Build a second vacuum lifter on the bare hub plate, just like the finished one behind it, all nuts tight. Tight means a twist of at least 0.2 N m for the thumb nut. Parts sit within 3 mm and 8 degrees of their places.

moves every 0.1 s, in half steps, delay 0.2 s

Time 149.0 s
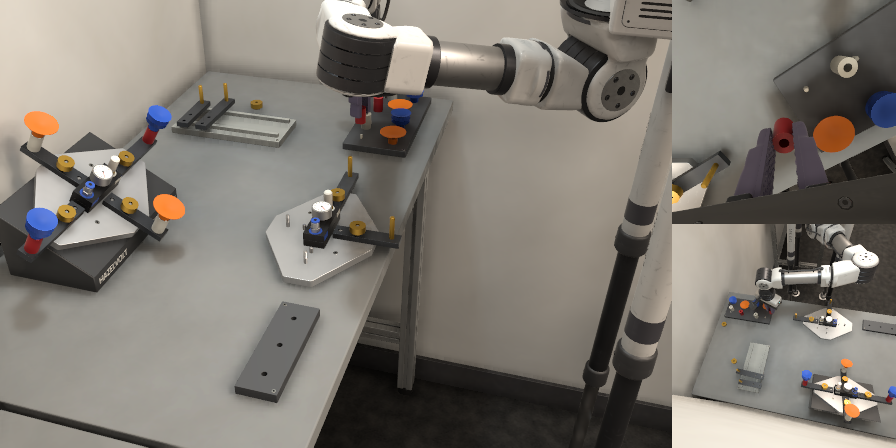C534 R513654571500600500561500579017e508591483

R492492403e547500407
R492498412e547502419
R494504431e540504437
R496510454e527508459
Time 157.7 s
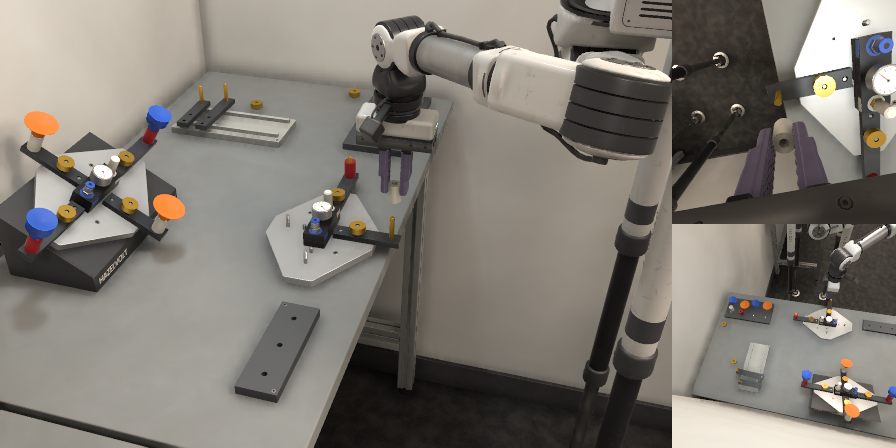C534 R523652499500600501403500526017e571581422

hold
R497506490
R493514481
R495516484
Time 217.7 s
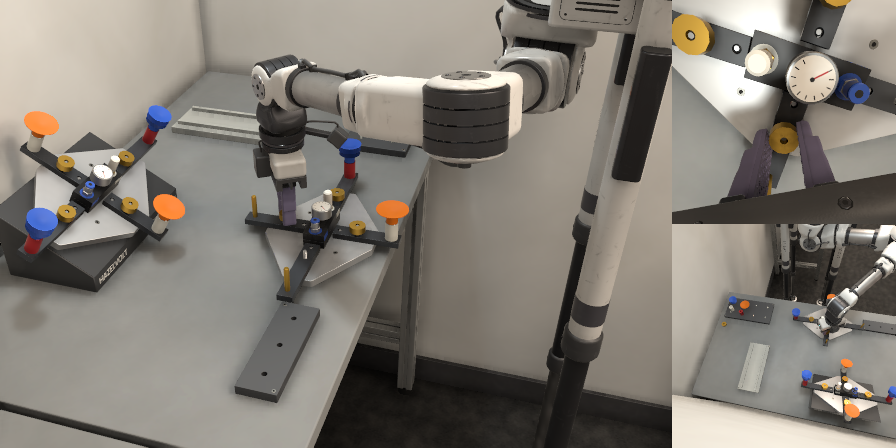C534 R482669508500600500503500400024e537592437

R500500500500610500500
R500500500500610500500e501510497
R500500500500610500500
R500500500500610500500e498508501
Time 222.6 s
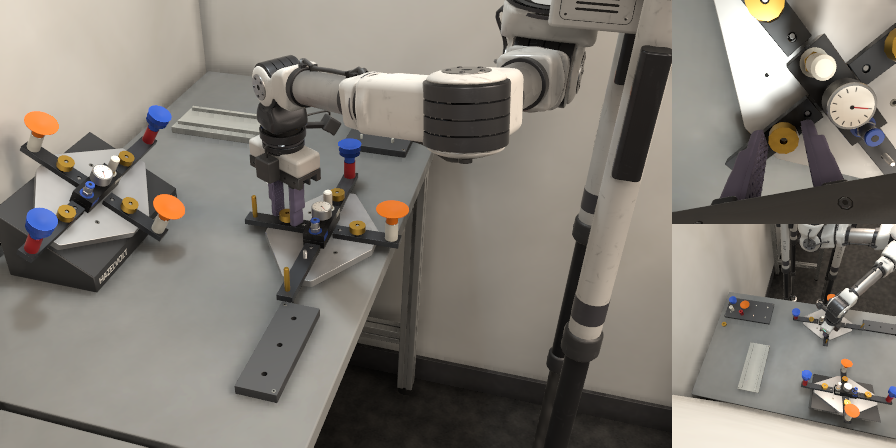C534 R482669508500600500578500437032e537589438

R500500500500390500500e498482508
R500500500500398500500
R500500500500436500500
R500500500500476500500
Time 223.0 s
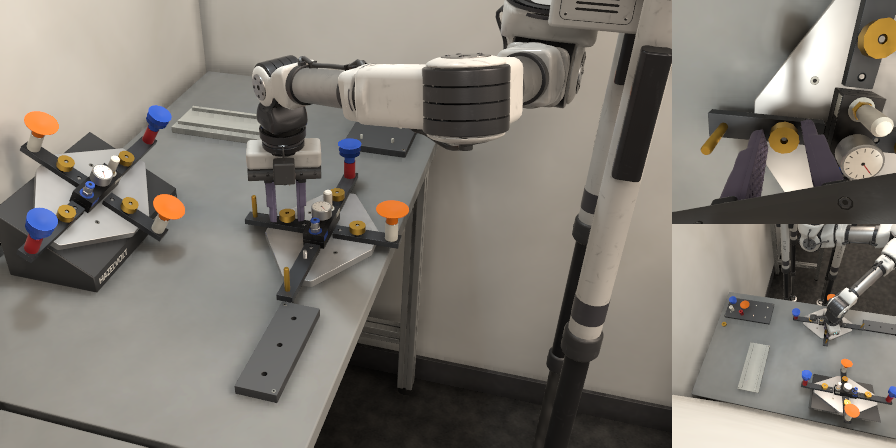C534 R482669508500600500599500514032e536586439

hold
R500500500500500500468
hold
hold
hold
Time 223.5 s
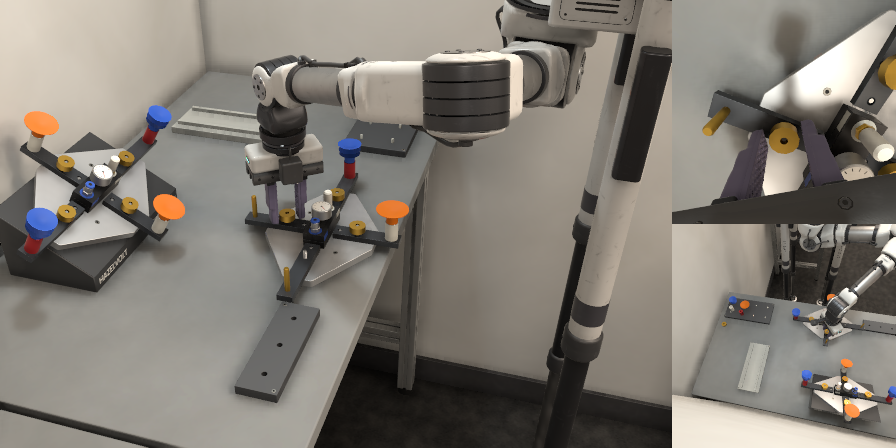C534 R482669508500600500594500533032e536585439

hold
hold
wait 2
R500500500500546500500e501504497
R500500500500592500500
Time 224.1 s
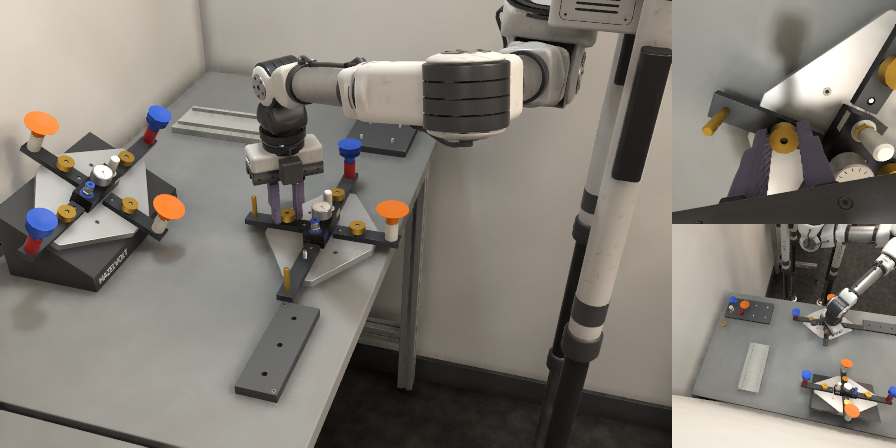C534 R482669508500600500595500533024e536585439

R500500500500610500500e501516495
R500500500500610500500
R500500500500610500500e501514495
R500500500500610500500
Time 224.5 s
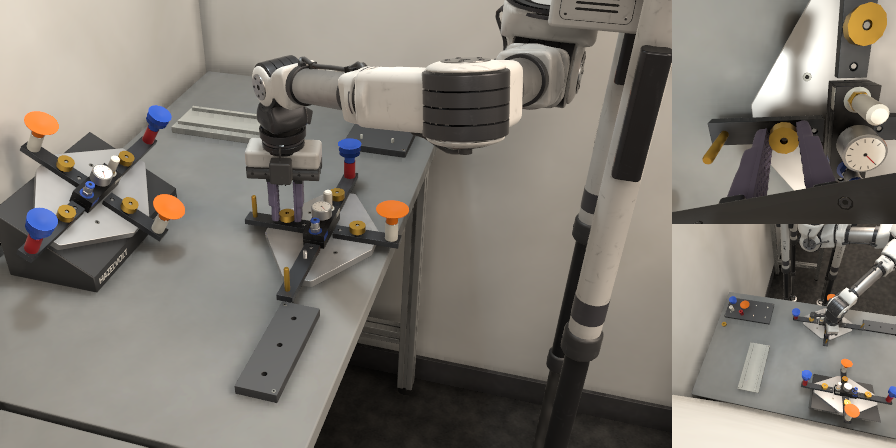C534 R482669508500600500598500479024e536587438

R500500500500610500500e499510498
R500500500502610499500
R500500500502610499500e501512497
R500500500500610500500
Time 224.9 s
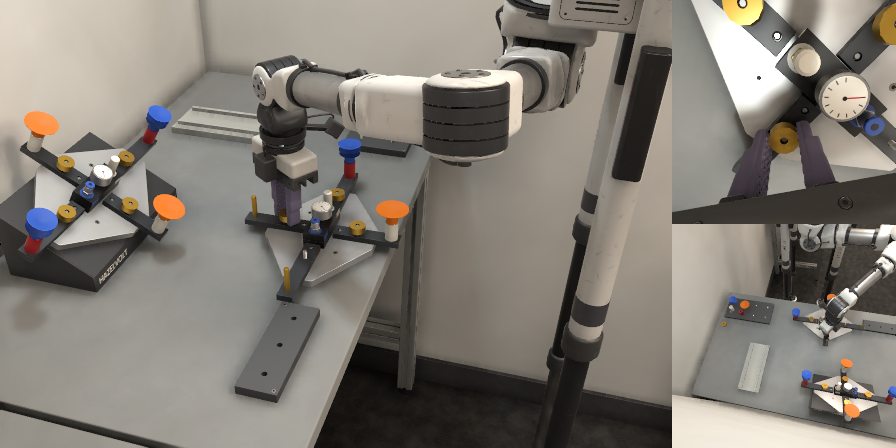C534 R482669508500600500543500410024e537591437

R500500500501610502500
R500500500501610502500e502512496
R500500500500610500500
R500500500500610500500e501510497
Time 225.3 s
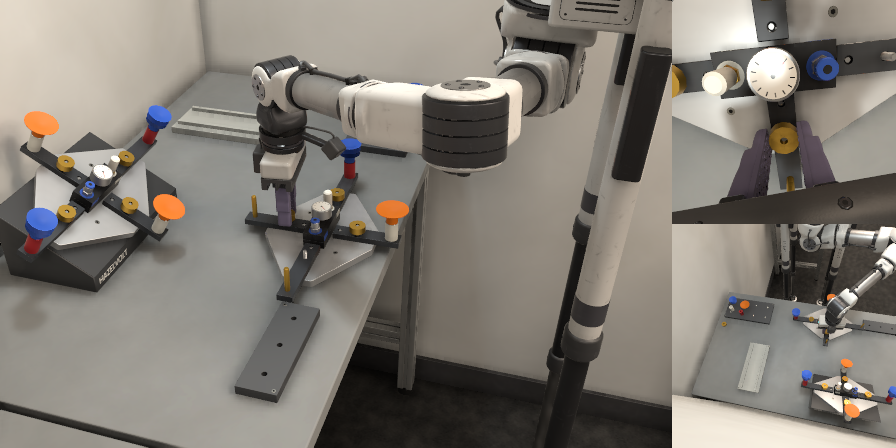C534 R482669508500600500473500404024e537594437

R500500500500610500500
R500500500500610500500e500504500
R500500500500610500500
R500500500500612500500e502508496
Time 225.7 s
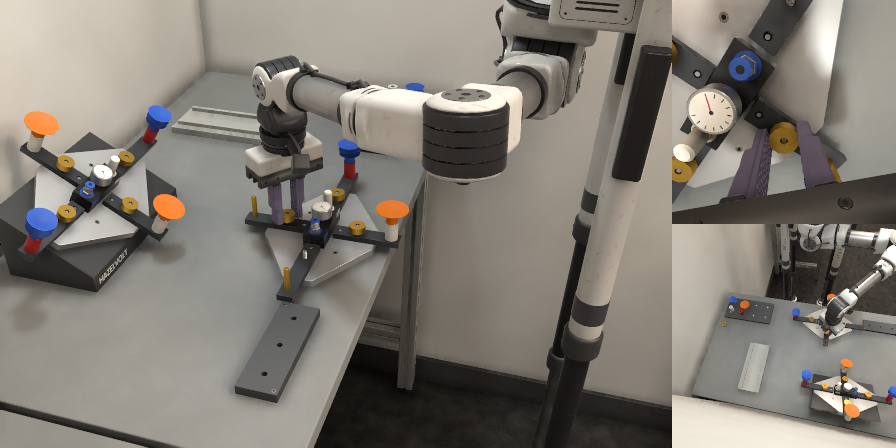C534 R482669508500600500407500464024e537596436

R500500500500610500500
R500500500500610500500e501510497
R500500500500610500500
R500500500502610499500e500506500
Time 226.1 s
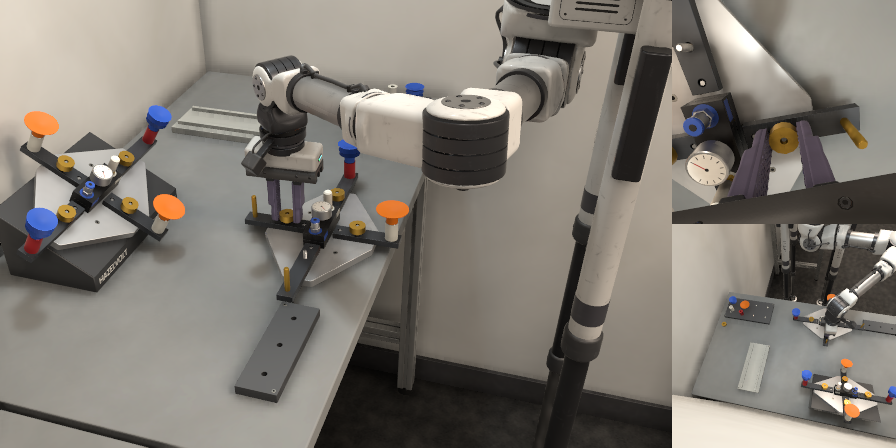C534 R482669508500600500406500535024e537598436

R500500500502610499500
R500500500500610500500e498506501
R500500500500610500500
R500500500501610502500e503502498
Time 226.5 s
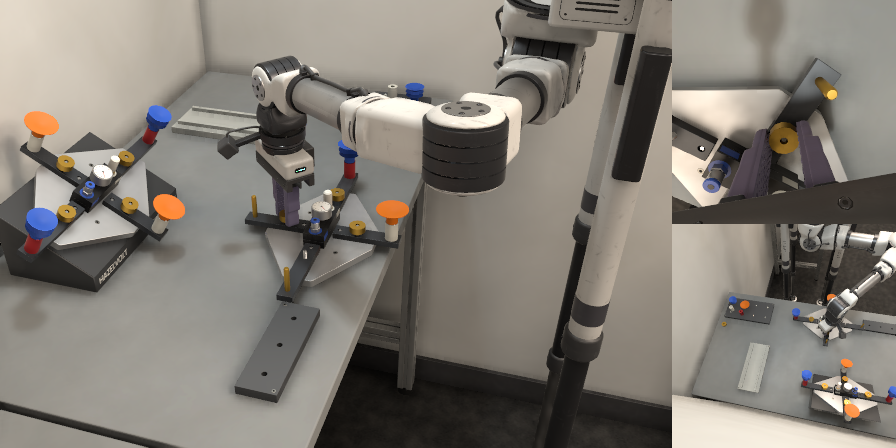C534 R482669508500600500461500592024e537599436

R500500500501610502500
R500500500500604500510
R500500500500566500507e500502500
hold
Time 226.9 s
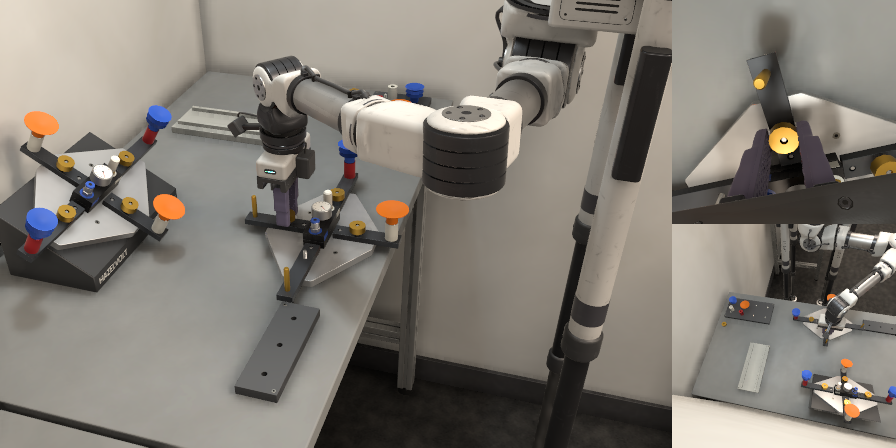C534 R482669508500600500541500591024e537601436

hold
hold
hold
R500500500500454500500
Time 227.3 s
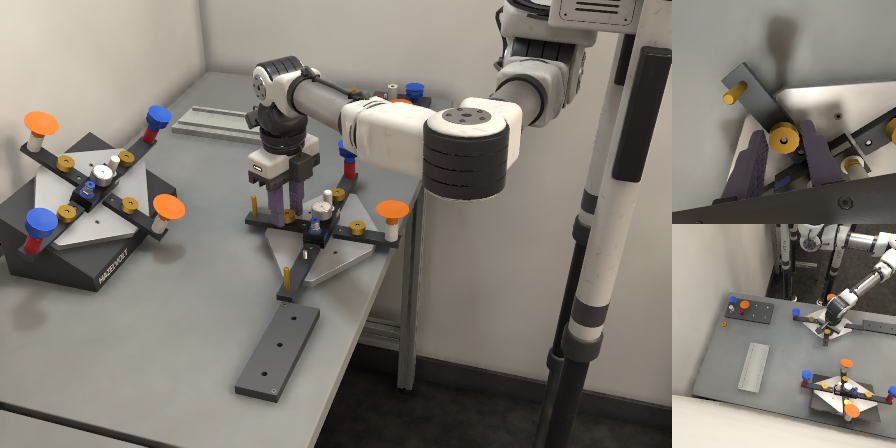C534 R482669508500600500566500575031e537601436

R500500500500410500500e500496500
R500500500500392500500
R500500500500390500500e498490504
R500500500500390500500
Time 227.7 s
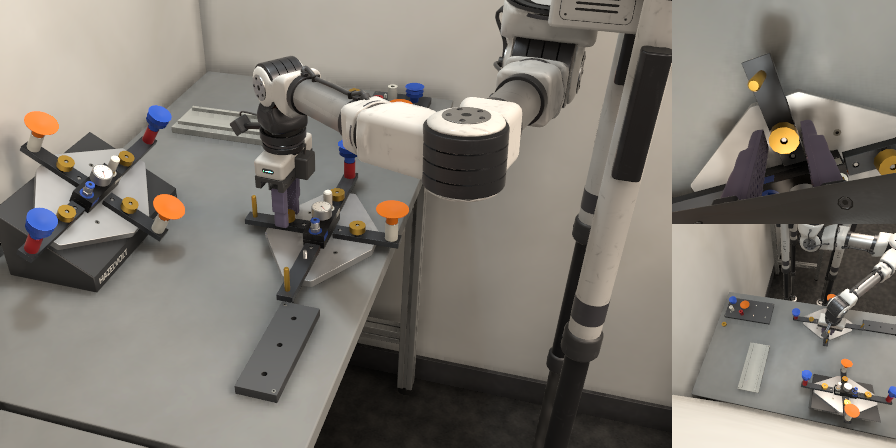C534 R482669508500600500529500596031e537601436

R500498500500390500500e502494499
R500500500500390500500e502490499
R500500500500390500500
R500500500499390498500e498492501
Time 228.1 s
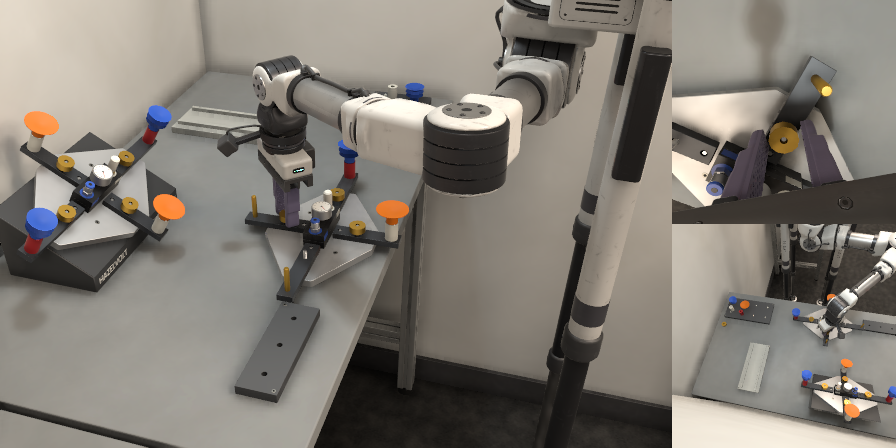C534 R482669508500600500449500586031e537599436

R500500500500390500500
R500500500500390500500e499488503
R500500500500390500500
R500500500500390500500
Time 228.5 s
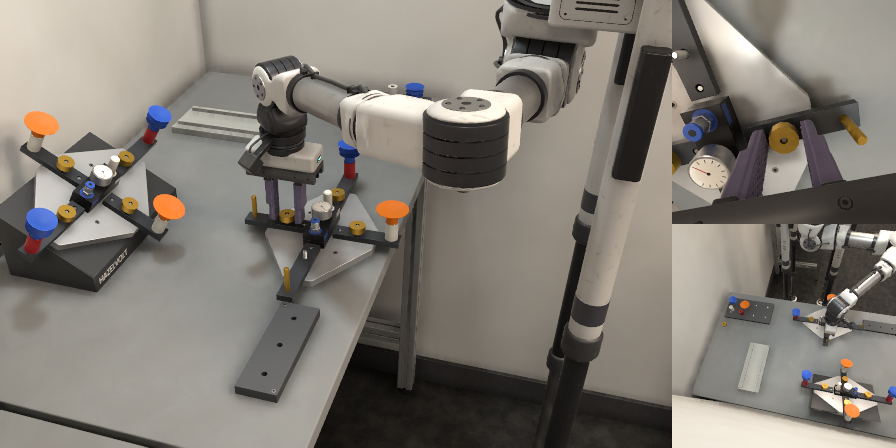C534 R482669508500600500402500521031e537598436

R500500500500390500500e499490503
R500500500500390500500
R500500500500390500500e499488503
R500500500500390500500
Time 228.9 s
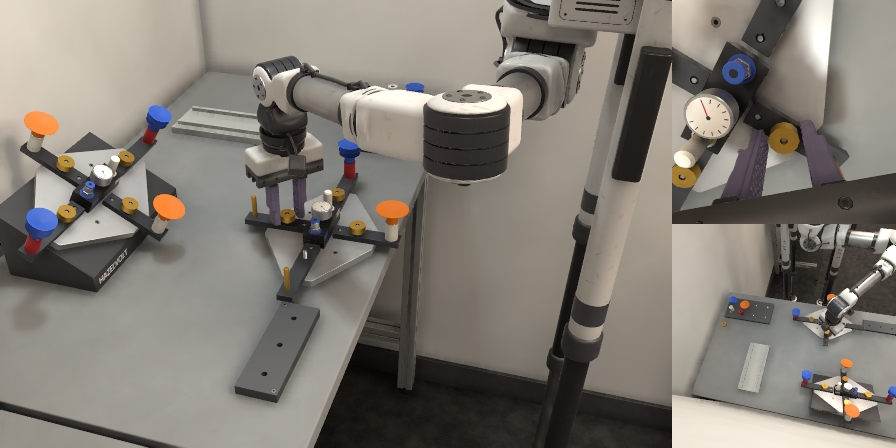C534 R481669508500600500418500443031e537596436

R500500500500390500500e499486503
R500500500502390499500
R500500500502390499500e499486505
R500500500500390500500
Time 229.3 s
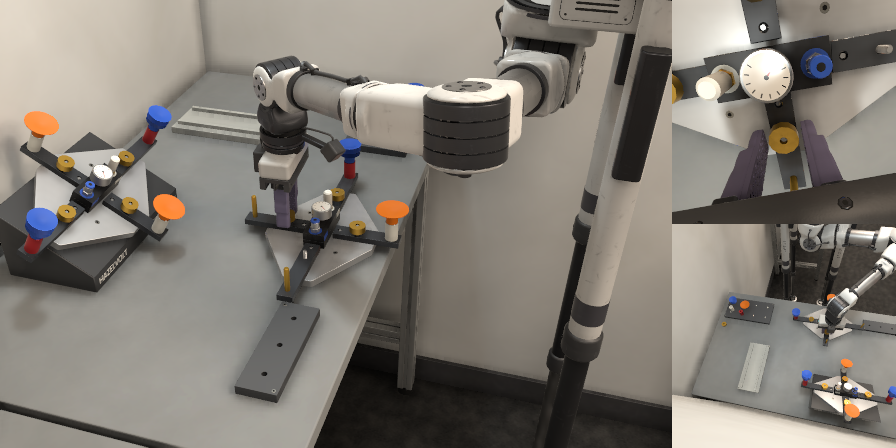C534 R482669508500600500486500401031e537593437

R500500500499390498500
R500500500500390500500e499488503
R500500500500390500500
R500500500500390500500e499482505
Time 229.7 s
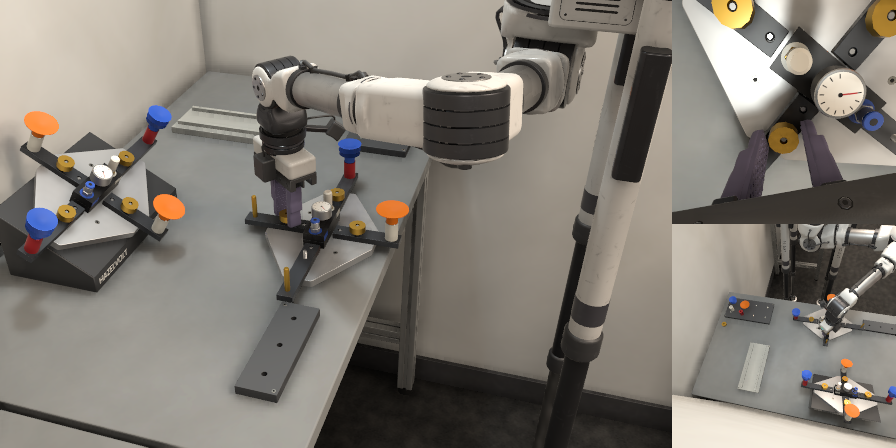C534 R481669508500600500563500423031e537591437

R500500500500390500500
R500500500500390500500e500482504
R500500500500398500500
R500498500500436500500
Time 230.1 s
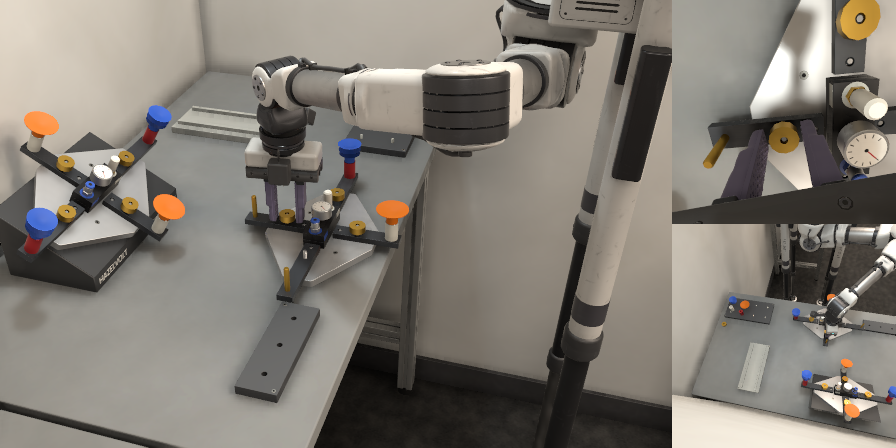C534 R482669508500600500600500494031e536587438

R500500500500476500500
hold
R500500500500500500468
hold
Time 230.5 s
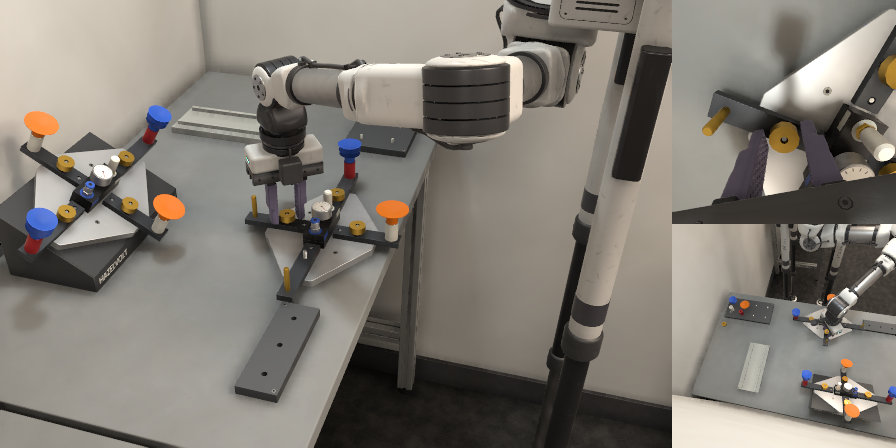C534 R481669508500600500595500533031e536585439

hold
hold
hold
hold
hold
